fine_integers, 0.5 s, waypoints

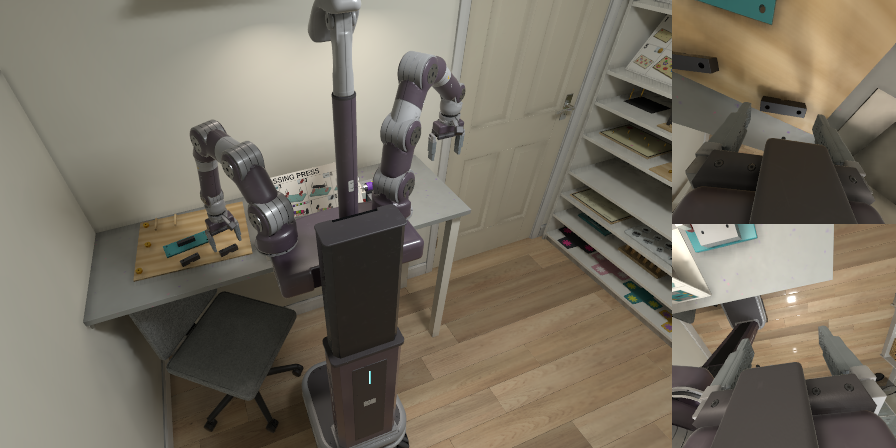R 231 -471 329, 0 0 -100, 0 -100 0, 94. L 378 345 60, 0 0 -100, 26 -96 0, 90. Base. Camera -851 275 1094, 73 -22 -65, -33 -94 -5
23066,-47076,32923,31415,6,-23,9400,37800,34461,5996,-31134,-4199,5,8962,0,0,0

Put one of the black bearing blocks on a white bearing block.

23070,-47070,32926,31413,5,-19,9400,37806,34545,2460,-31133,-4202,-11,8961,3,11,0
